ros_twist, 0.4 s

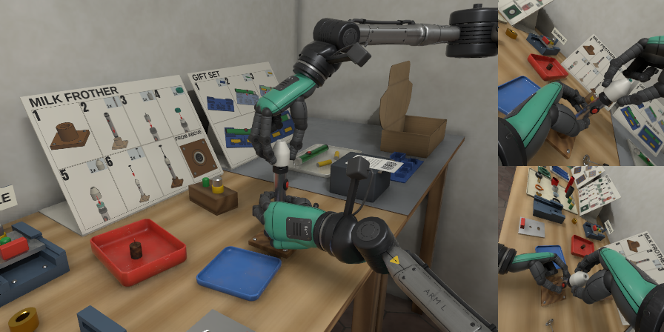R 531 32 176, 1 1 -100, 57 82 2, 24, tips 15 25 124, 24 63 126, 6 64 125, -10 43 56, -22 42 51. L 528 37 89, 63 -75 -18, -77 -64 0, 17, tips 15 -28 124, 24 -60 126, 6 -61 125, -10 -43 56, -22 -41 51. Base. Camera 196 570 383, 56 -75 -34, -81 -59 -2

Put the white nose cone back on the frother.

right_twist: {linear: {x: 0.001, y: 0.001, z: -0.005}, angular: {x: 0.00, y: 0.00, z: 0.00}}
right_gripper: {position: 0.009}
right_thumb: {thumb_x: 0.000, thumb_y: 0.000, thumb_z: 0.000}
right_index: {index_x: 0.000, index_y: 0.000, index_z: 0.000}
right_middle: {middle_x: 0.000, middle_y: 0.000, middle_z: 0.000}
right_ring: {ring_x: 0.000, ring_y: 0.000, ring_z: 0.000}
right_little: {little_x: 0.000, little_y: 0.000, little_z: 0.000}
left_twist: {linear: {x: 0.000, y: 0.000, z: 0.000}, angular: {x: 0.00, y: 0.00, z: 0.00}}
left_gripper: {position: 0.001}
left_thumb: {thumb_x: 0.000, thumb_y: 0.000, thumb_z: 0.000}
left_index: {index_x: 0.000, index_y: 0.000, index_z: 0.000}
left_middle: {middle_x: 0.000, middle_y: 0.000, middle_z: 0.000}
left_ring: {ring_x: 0.000, ring_y: 0.000, ring_z: 0.000}
left_little: {little_x: 0.000, little_y: 0.000, little_z: 0.000}
cmd_vel: {linear: {x: 0.000, y: 0.000}, angular: {z: 0.000}}
